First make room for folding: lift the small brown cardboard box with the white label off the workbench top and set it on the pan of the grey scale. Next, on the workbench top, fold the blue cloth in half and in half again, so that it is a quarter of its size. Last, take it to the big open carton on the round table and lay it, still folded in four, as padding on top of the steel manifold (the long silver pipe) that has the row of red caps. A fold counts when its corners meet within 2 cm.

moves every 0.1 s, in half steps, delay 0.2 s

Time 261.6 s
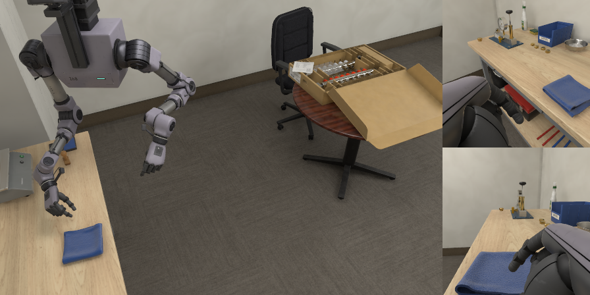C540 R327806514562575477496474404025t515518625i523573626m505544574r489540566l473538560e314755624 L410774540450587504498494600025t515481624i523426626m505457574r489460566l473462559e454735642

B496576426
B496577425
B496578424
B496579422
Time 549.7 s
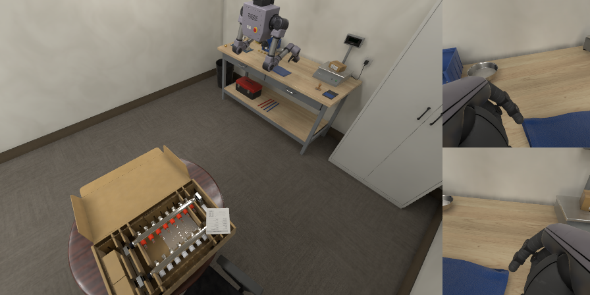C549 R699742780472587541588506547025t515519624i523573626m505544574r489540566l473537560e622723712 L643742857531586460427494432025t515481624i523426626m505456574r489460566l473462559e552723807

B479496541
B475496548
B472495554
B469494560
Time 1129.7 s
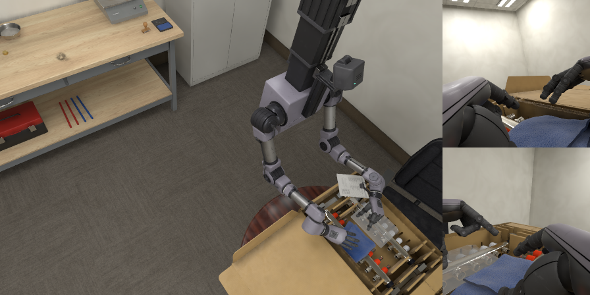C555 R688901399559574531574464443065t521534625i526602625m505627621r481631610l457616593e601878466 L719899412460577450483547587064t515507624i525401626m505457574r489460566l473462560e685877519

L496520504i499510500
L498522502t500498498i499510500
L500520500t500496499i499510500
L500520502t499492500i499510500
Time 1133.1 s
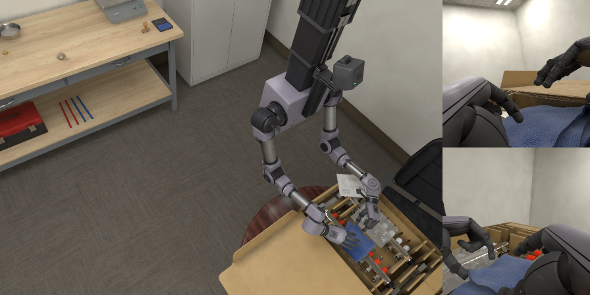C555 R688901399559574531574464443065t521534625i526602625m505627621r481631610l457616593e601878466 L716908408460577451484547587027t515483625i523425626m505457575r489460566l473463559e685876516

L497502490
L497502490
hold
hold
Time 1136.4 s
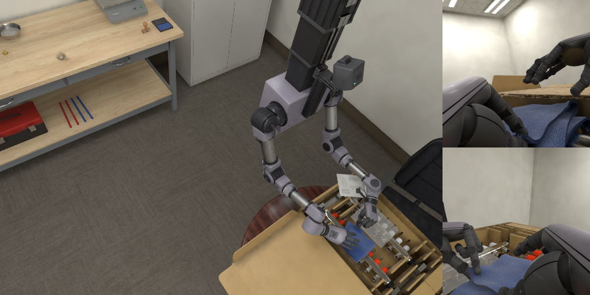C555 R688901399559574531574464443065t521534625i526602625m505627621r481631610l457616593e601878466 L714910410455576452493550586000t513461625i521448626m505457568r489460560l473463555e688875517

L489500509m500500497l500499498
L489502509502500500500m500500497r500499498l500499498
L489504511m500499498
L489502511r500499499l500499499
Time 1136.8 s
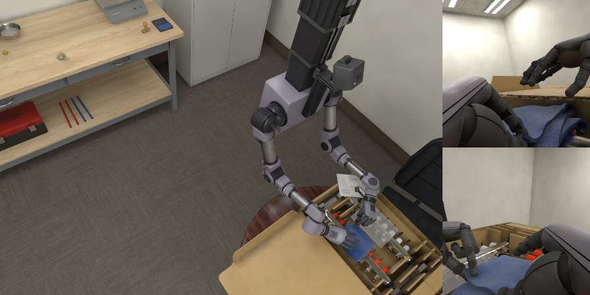C555 R688901399559574531574464443065t521534625i526602625m505627621r481631610l457616593e601878466 L712910412455576452493550586000t513461625i521448626m505456565r488459557l473462552e686876519

Lm500499499r500499500l500499499
Lr500499500
hold
L500500500
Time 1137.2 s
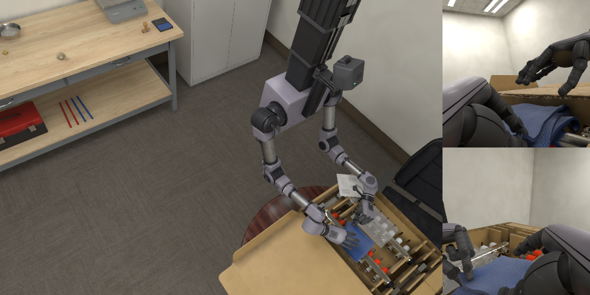C555 R688902399559574531574464443065t521534625i526602625m505627621r481631610l457616593e601878466 L711910414455576453493550587000t513461625i521448626m505455563r488457556l472460551e684878521

hold
hold
hold
hold
hold
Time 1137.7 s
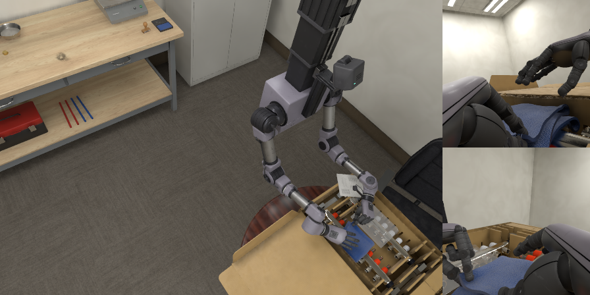C555 R688901399559574531574464443065t521534625i526602625m505627621r481631610l457616593e601878466 L711910414455576453493550587000t513461625i521448626m505455563r488457556l472460551e684878521

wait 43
L498502502
L496502504
L495502507498502500500
L495502507
L496504504500500500500
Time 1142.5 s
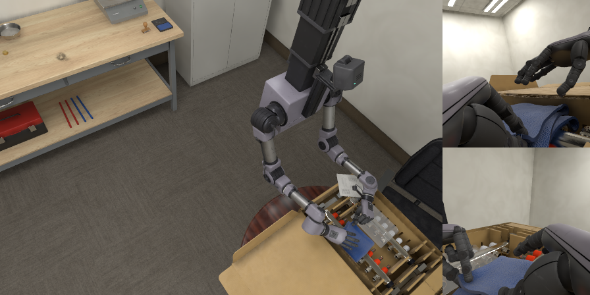C555 R688901399559574531574464443065t521534625i526602625m505627621r481631610l457616593e601878466 L710910414455576453493550586000t513461625i521448626m505455563r488457556l472460551e683878521

L496504504
hold
hold
hold
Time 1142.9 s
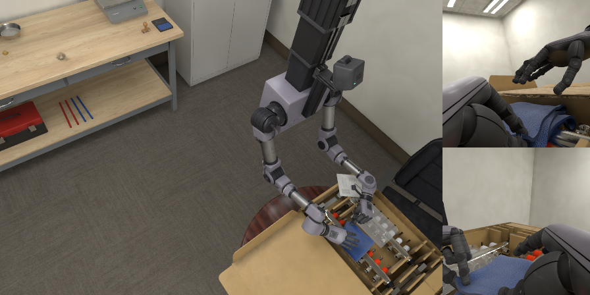C555 R688901399559574531574464443065t521534625i526602625m505627621r481631610l457616593e601878466 L709911415455576453493550586000t513461625i521448626m505455563r488457556l472460551e683878522

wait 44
L500498498t503485495i499514494
L502496496t503494498i500505498m500501504r500501503l500501503
L506496495t502507499i501492500m500500507r500501505l501502506
L508496499t502515499i501484500m500501510r500502509l500501506
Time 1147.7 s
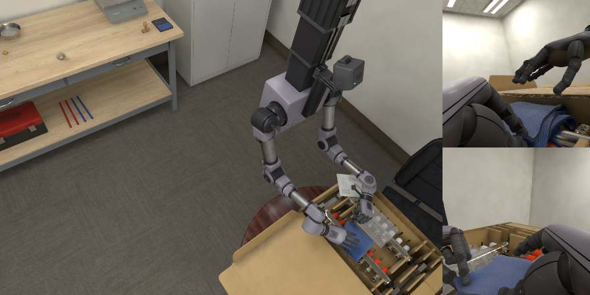C555 R688901399559574531574464443065t521534625i526602625m505627621r481631610l457616593e601878466 L709911415455576453493550586000t513461625i521448626m505455563r488457556l472460551e683879522

L510496503t502516499i501483499r500502507l500501505
L510496503t501511500i501489500m500500505l500501504
L513496505t500504500i500497500m500500502
L515496505r500500501l500500501
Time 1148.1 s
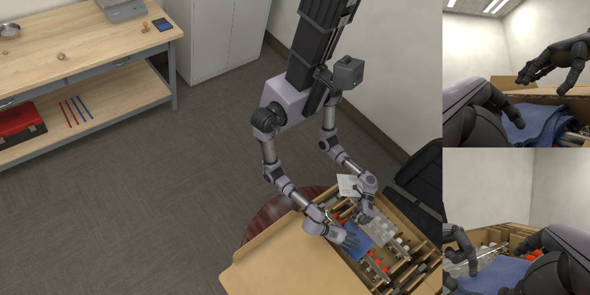C555 R688901399559574531574464443065t521534625i526602625m505627621r481631610l457616593e601878466 L711910415455576453494550586014t515474624i522433625m505457573r489460565l473462558e684878522

L517496506
L517496506
L515496507
L513496505
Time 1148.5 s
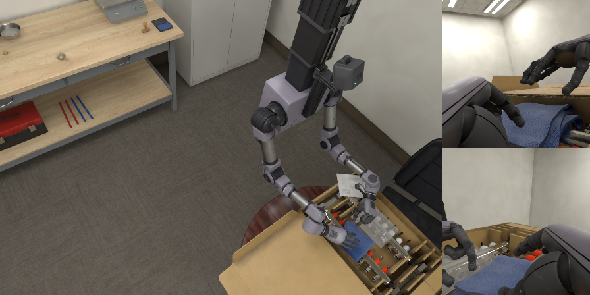C555 R688901399559574531574464443065t521534625i526602625m505627621r481631610l457616593e601878466 L714909416455576453493550586017t515476624i522431626m505456574r489460566l473462559e686878522

L508498503
L506498503
hold
hold
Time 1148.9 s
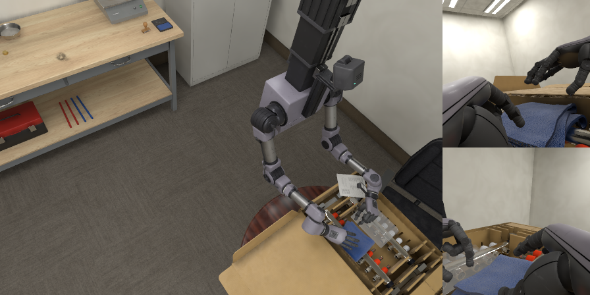C555 R688901399559574531574464443065t521534625i526602625m505627621r481631610l457616593e601878466 L716909417455576453493550586017t515476624i522432626m505456574r489460566l473462559e688878523

hold
L495482492506496501500
L490466485512492501500
L486468481518486502500
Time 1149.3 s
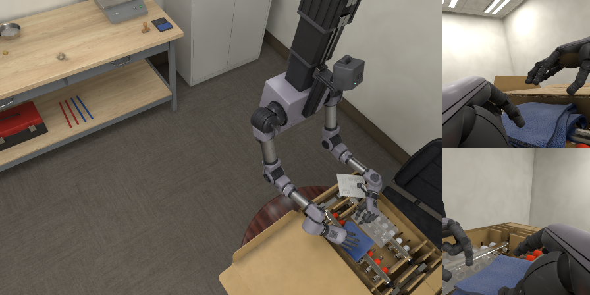C555 R688901399559574531574464443065t521534625i526602625m505627621r481631610l457616593e601878466 L717908417455576453493550587017t515476624i522432626m505456574r489460566l473462559e689878523

L484482483522484502500
L484492485524482502500
L486494483524482502500
L486494483524482502500
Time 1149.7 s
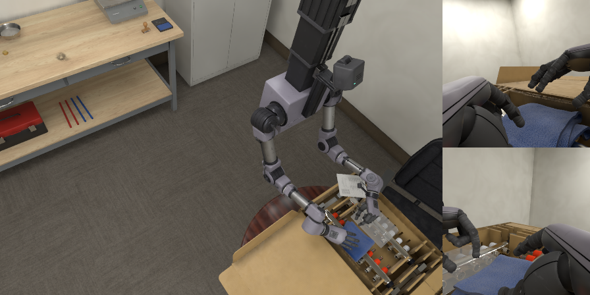C555 R688902399559574531574464443065t521534625i526602625m505627621r481631610l457616593e601878466 L714903414458581459484538591017t515476624i522432626m505456574r489460566l473462559e682877519

L486494485522484502500
L489496491516490500500
hold
hold
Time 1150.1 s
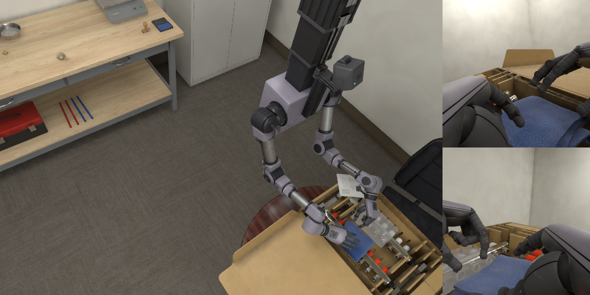C555 R688901399559574531574464443065t521534625i526602625m505627621r481631610l457616593e601878466 L711902411461586468472522593017t515476624i522432626m505456574r489460566l473462559e674875512

hold
Li500499500
Lt515495501i501487501m500500505r500500501
Lt540475492i504461496m500489532r500501516l500501506
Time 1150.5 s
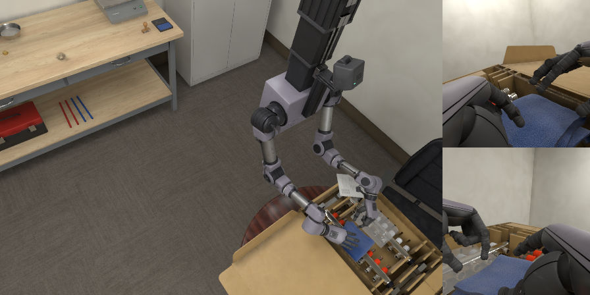C555 R688901399559574531574464443065t521534625i526602625m505627621r481631610l457616593e601878466 L711902411462587469472521594017t515476624i522432626m505456574r489460566l473462559e673875511

Lt550455477i506440482m500446551r499474548l499493528
Lt535441461i506444474m500402529r494423547l492457544
Lt501441457i504466477m500403494r492402517l484421523
Lt488461471i502484486r493425488l484424496
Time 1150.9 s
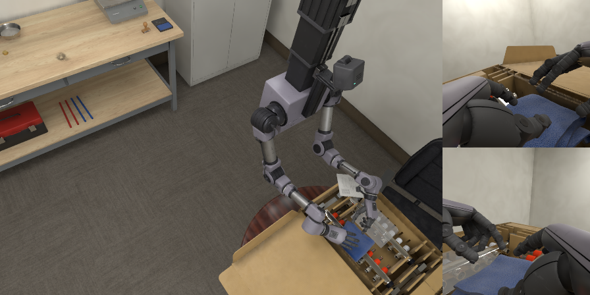C555 R688901399559574531574464443065t521534625i526602625m505627621r481631610l457616593e601878466 L711902411462587469472521594025t563445611i527382617m505428621r489452602l473462578e673875511

Lt491486490i501496496m500489492l492463487
Lt495499502i500503503m500509507r499491492l498492494
L500500500t495508510i498514513m500550522r502522513l502507506
Lt488513514i498520516m500594497r507577511l509541513
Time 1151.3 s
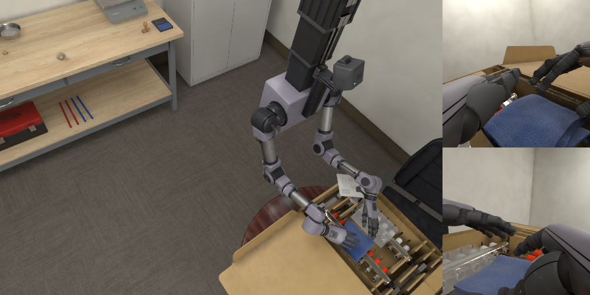C555 R688901399559574531574464443065t521534625i526602625m505627621r481631610l457616593e601878466 L711902411462587469472521594028t560399576i530359599m505353608r481361604l457384591e673875511

Lt480518514i498522515m500593456r508600473l516575491
Lt479516509m500557442r505572444l514569459
Lt486508504i499509505r501526445
Lt495505502i499506503m500501488
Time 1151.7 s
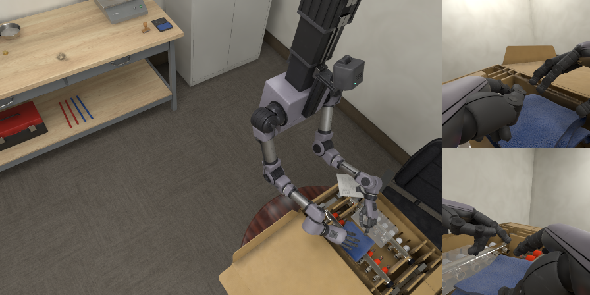C555 R688901399559574531574464443065t521534625i526602625m505627621r481631610l457616593e601878466 L711902411462587469472521594000t544414592i527381617m505456592r489453599l470445597e673875511

Lt498502502m500500493
L498504498t499502501m500499495l500499495
L496512496m500499496
L496512496t499501499
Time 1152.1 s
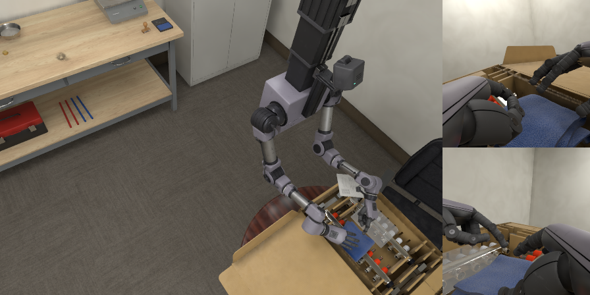C555 R688901399559574531574464443065t521534625i526602625m505627621r481631610l457616593e601878466 L711902411462587469472521594000t534421595i527389621m505461566r489462559l474465558e673875511

hold
hold
hold
L506506497502512502500
L511512493504524502500
